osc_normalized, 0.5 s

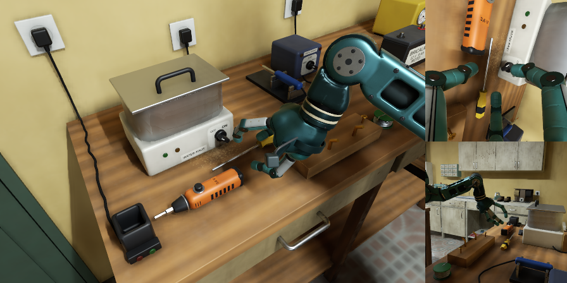R 548 -163 96, 67 -32 -67, 31 -70 64, 54, tips 0 -39 153, 29 17 153, -29 17 153. Camera 496 262 474, 23 -72 -65, -97 -25 -7

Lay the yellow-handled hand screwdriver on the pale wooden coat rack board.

[-0.023, -0.132, 0.106, -0.371, -0.095, 0.601, 0.43, 0.000, 0.025, -0.004, -0.001, 0.001, -0.002, 0.001, 0.001, -0.002]
